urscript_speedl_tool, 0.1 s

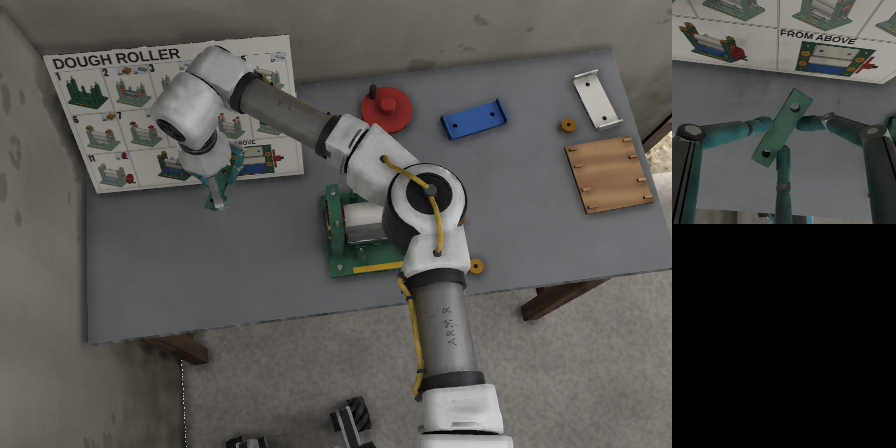R -214 1064 425, -1 100 1, 95 1 -30, 27, tips 0 -19 201, 17 10 199, -18 10 200. Base. Camera 1179, 0 95 31, 100 0 0

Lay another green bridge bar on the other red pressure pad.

speedl(in_tool([0.022, 0.141, -0.223, 0.02, -0.01, -0.27]), a=5)
rq_move(237)
set_thumb([0.000, 0.000, 0.000])
set_index([0.000, 0.000, 0.000])
set_middle([0.000, 0.000, 0.000])
set_base([0.000, 0.000, 0.00])
